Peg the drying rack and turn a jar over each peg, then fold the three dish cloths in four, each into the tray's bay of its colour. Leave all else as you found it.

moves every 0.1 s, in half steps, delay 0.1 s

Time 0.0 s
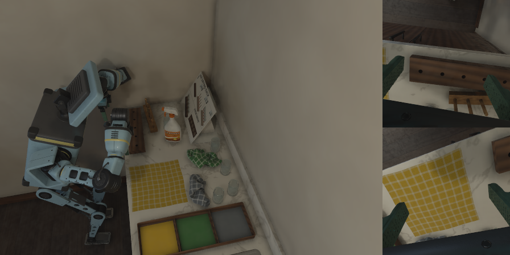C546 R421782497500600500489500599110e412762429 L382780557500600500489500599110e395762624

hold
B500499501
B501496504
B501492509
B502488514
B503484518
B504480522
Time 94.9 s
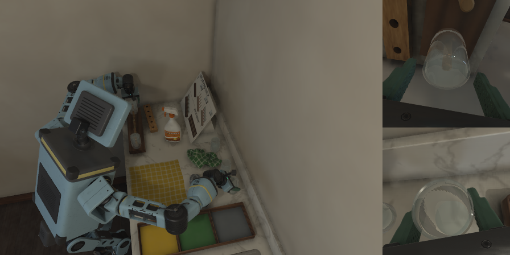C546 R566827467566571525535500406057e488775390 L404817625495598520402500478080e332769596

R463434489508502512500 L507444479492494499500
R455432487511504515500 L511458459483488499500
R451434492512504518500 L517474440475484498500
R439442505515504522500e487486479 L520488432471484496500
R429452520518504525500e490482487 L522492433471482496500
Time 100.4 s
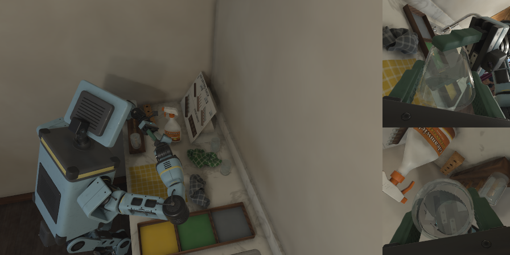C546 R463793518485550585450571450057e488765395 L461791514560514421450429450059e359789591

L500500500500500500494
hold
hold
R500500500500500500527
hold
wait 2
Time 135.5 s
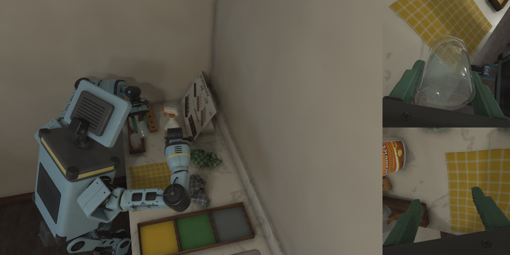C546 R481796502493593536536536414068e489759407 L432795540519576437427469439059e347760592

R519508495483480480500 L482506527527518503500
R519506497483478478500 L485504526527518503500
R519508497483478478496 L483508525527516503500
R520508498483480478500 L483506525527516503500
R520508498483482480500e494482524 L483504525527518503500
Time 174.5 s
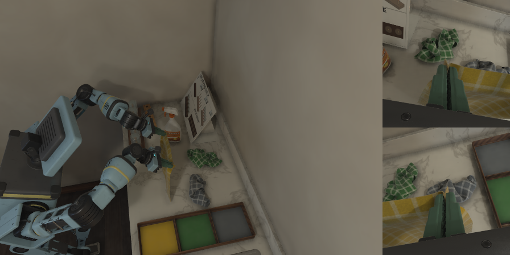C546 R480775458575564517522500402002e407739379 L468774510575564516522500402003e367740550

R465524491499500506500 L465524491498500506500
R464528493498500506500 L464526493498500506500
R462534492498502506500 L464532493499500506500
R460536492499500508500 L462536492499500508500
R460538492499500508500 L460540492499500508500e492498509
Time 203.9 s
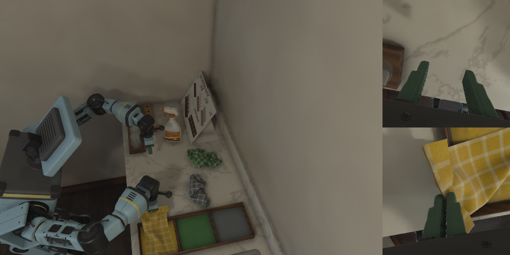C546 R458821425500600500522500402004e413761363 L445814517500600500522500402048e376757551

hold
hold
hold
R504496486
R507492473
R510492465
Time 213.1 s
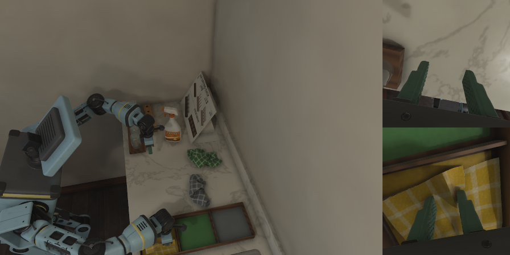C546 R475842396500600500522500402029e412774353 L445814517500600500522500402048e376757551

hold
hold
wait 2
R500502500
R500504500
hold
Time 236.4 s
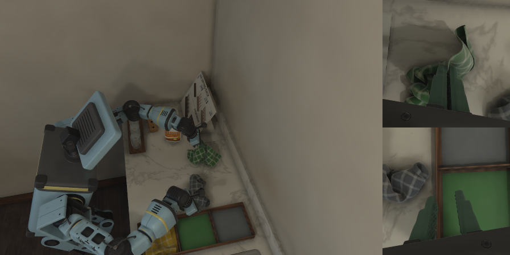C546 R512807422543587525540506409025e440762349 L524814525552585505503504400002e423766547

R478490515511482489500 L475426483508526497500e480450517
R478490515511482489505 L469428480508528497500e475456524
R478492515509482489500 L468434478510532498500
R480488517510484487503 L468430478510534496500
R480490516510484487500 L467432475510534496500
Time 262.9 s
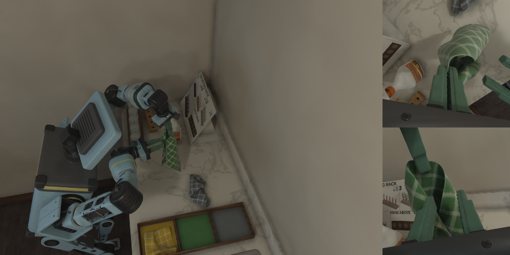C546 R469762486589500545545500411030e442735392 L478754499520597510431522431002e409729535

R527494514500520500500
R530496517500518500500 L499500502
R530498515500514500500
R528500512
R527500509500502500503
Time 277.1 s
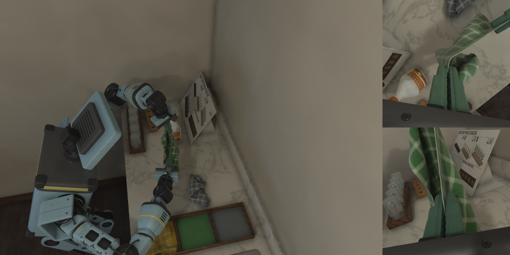C546 R478783475506513599600498494002e443777349 L478756498524597506423523440002e408730539

R505498483493466501500 L499504497499510497500
R503498482494466499500 L501504498499510497500
R503494482494466499500 L501502498499508497500
R503494482491468501500 L501502498499508497500
R503494482488474497500 L501504498499510497500
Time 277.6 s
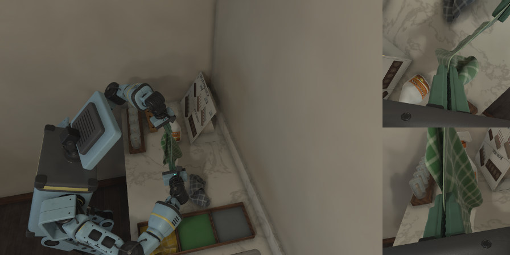C546 R479782470475519595597499526002e447781355 L478757497527596503419524446002e408731541

R504494480482488492500 L498504499499510497500
R504492480475502487500 L498504499499510497500
R504490480474508485500 L498504499499508497500
R504492480474508485500 L496504498499508497500
R506490481474508485500 L499504497499510497500
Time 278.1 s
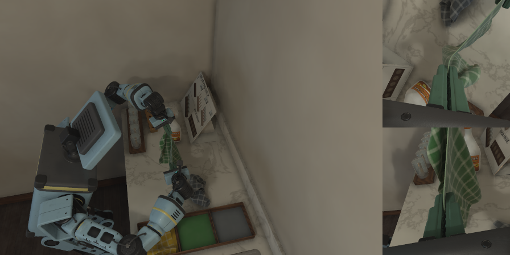C546 R480780465473539588595496531002e448773358 L477758496529596500415526453002e407732545

R508488482472508484500 L499504497498510499500
R508488482472508484500 L499504497498510499500
R505488483474508485500 L499504497499510497500
R504488485474508485500 L498504499499508497500
R504486485474508485500e487448510 L498504499499508497500
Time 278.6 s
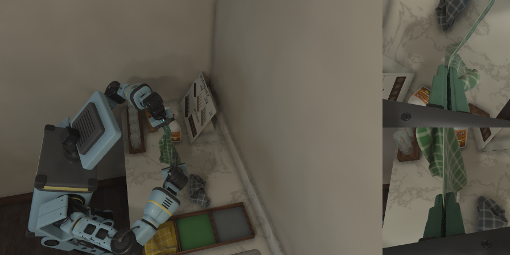C546 R482777460487563577596489525002e445760357 L477760495531595495412526461002e407733547

R505484483474508485500 L500504500499510497500
R507482483472508484500 L500504500499510497500
R506484485471508486500 L501506498501510498500
R505482487473508486500 L499504497501510498500
R508482486474508485500 L499504497499510497500
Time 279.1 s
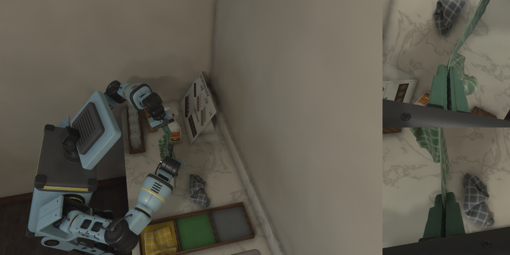C546 R483772456503581559596481522002e442748361 L477761495532594492409528468002e407735550

R507480488474508485500 L498504499499508497500
R505480489474508485500 L498506499499508497500
R505482487472508484500 L500506500499510497500
R505482489472506484500e495476528 L501506498501510498500
R507482490476506485500e501486529 L501504498500508500500
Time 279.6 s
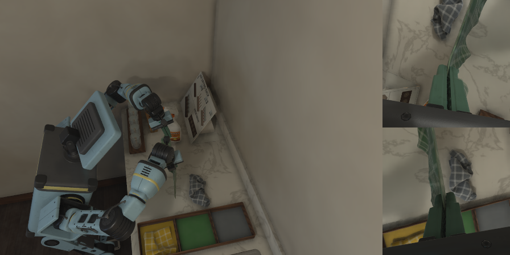C546 R485767453519591536594472521002e438737367 L477762494534593487408530476002e407736552

R505490493484506491500e501494518 L500502500500506500500
hold
hold
R499500497
L500502500
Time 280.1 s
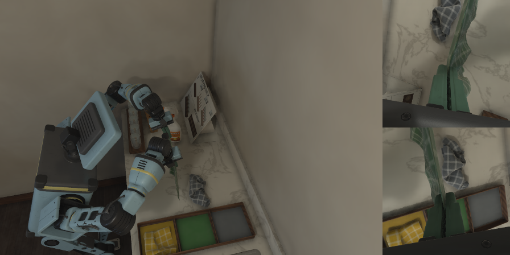C546 R486765452525593527593469521002e438735371 L477762494534593486407531479002e407737553

hold
R500500500
hold
hold
hold
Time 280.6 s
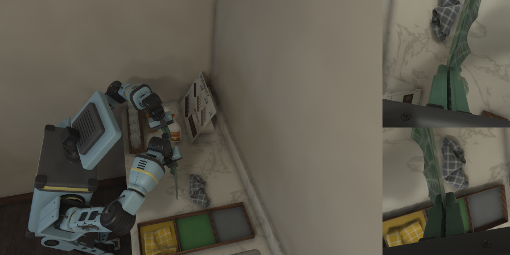C546 R486765452525593527593469521002e438735371 L477762494534593486407531479002e407737553

hold
hold
hold
hold
hold
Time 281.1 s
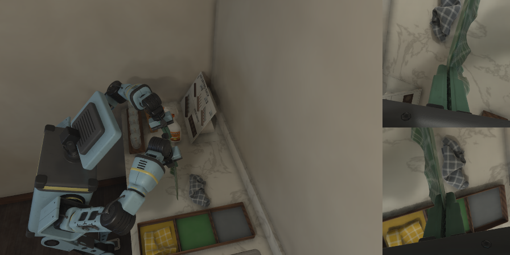C546 R486765452525593527593469521002e438735371 L477762494534593486407531479002e407737553

hold
R500500500500498500490
hold
hold
hold
hold
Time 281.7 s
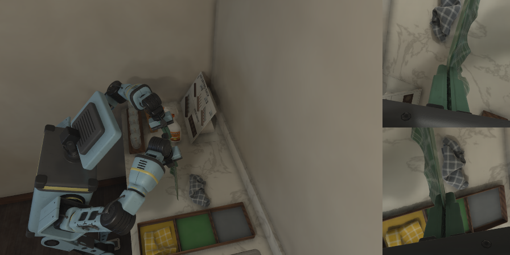C546 R486765452525593526593469521002e438735371 L477762494534593486407531479002e407737553

hold
hold
hold
L499500502500500500509
R500502500502500501500
L498502499502500501509
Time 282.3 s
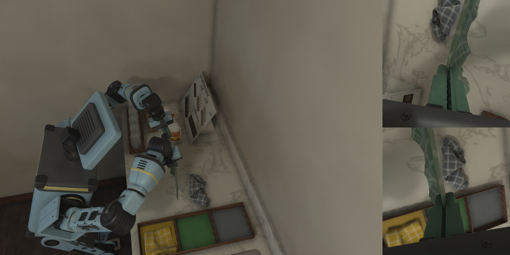C546 R486765452525593527593469521002e438735371 L477762494534593486407531479002e407737553

hold
L500500500
hold
hold
hold
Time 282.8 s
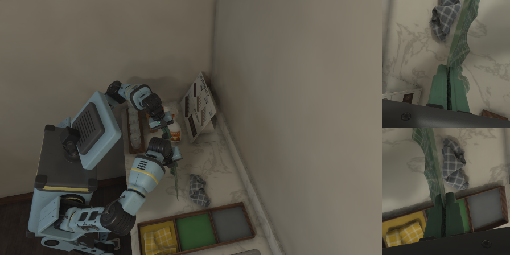C546 R486765452525593527593469521002e438736371 L477763494534593486407530479003e407737553

hold
hold
hold
hold
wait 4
R499498502512496503500 L499500508
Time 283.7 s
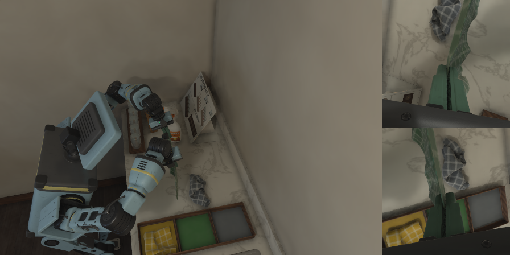C546 R486766452525593527593469521002e438736371 L477763494534593486407530479003e407737553

R498498504525492507500 L496502514
R498500504534490508500 L497502516
R499500502532490507500 L498502521
R500498500520494504500 L496504524e488498517
L495504526
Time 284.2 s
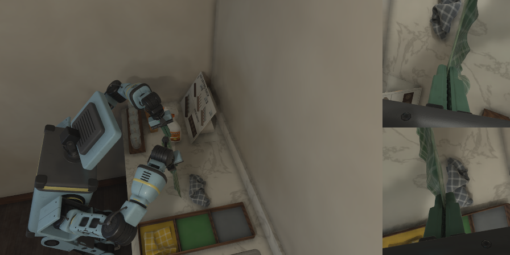C546 R485765454518586548593469521002e440743363 L476763496534593486407531479003e406738555

L495502526
L496504524
L497504523
L496502520
L497500516
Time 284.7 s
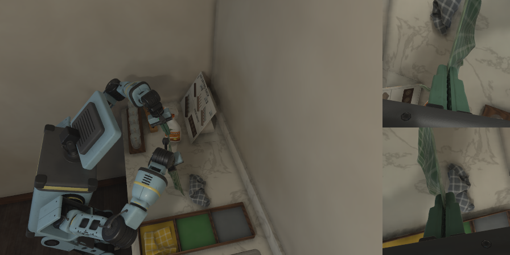C546 R485765454517585550593469521002e440743362 L475764502534593486407530479002e404738559

hold
hold
hold
hold
hold
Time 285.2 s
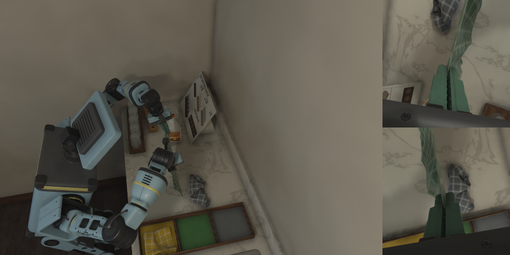C546 R485765454517585550593469521002e440743362 L475764503534593486407530479002e403739560

hold
R502498494500500500500
hold
hold
hold
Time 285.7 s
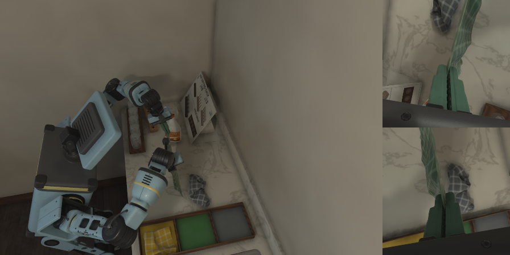C546 R485765454517585550593469521002e440743362 L475764503534593486407530479002e403739560

hold
hold
hold
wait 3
L499500513
L498502521
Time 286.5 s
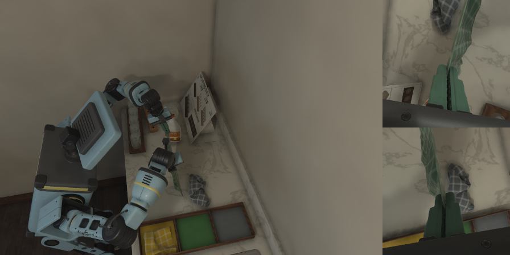C546 R485765454517585550593469521002e440743362 L475764503534593486407530479002e403739560

L495502526
L495502526
L496502524
L496504524
L496504524
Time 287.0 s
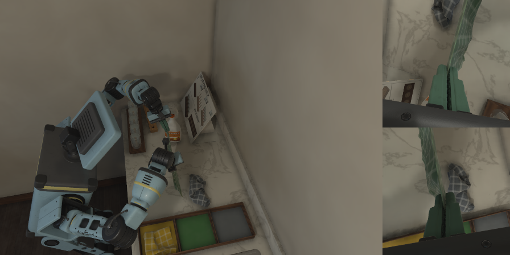C546 R485765454517585550593469521002e440743362 L474764508534593486407531479002e401740564

L496502524
L496502524
L497504523
L497504516
hold
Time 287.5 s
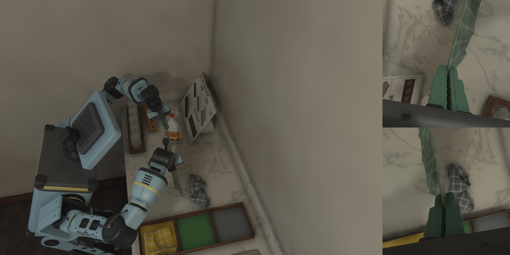C546 R485765454517585550593469521002e440743362 L473765513534593486407531479002e399741567

L499500506
hold
hold
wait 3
L501500503500498500490
L502500501
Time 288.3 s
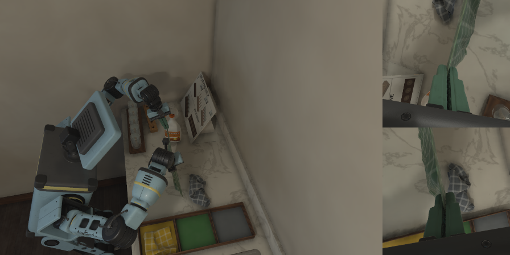C546 R485765454517585550593469521002e440743362 L473765513534593486407531479002e399741568

hold
hold
hold
hold
L499500502
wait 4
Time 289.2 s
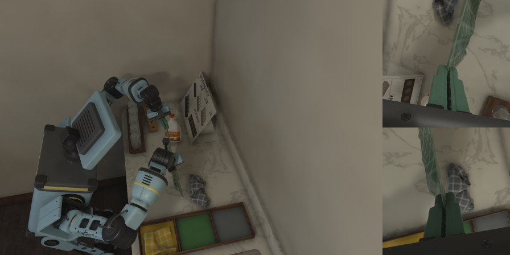C546 R485765454517585550593469521002e440743362 L473765512534593486407531479002e399741567

B496500500
B483500500
L497500503 B468500501
B456499501
B452499501
B457500501
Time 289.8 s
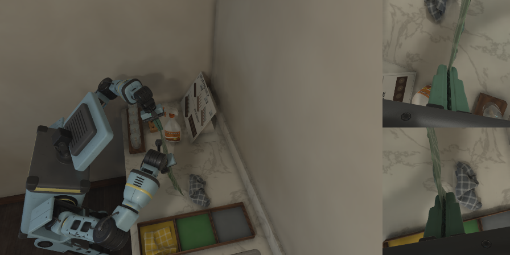C546 R474766451516585550593470521002e429744360 L461765510534593486407530479002e388741565

B471500501
hold
R513506501
hold
hold
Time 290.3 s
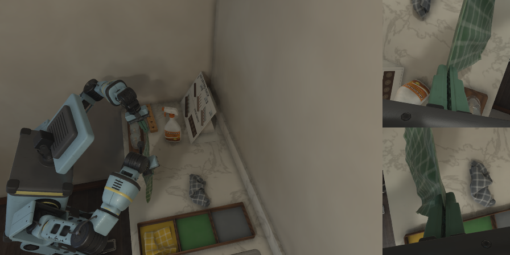C546 R460765449517585550593469521002e416743357 L448765507534593486407531478002e374741562

hold
hold
hold
hold
hold
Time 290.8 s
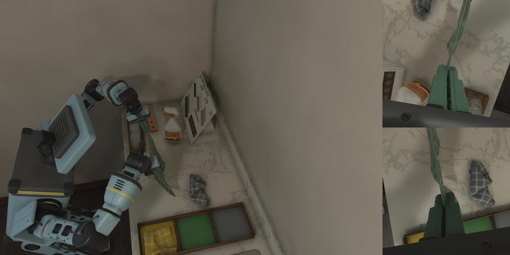C546 R461765449517585550593469521002e416743357 L448765507534593486407531478002e375741562

hold
R498500499 L498500499500500500500
R500500500 L500500500
hold
hold
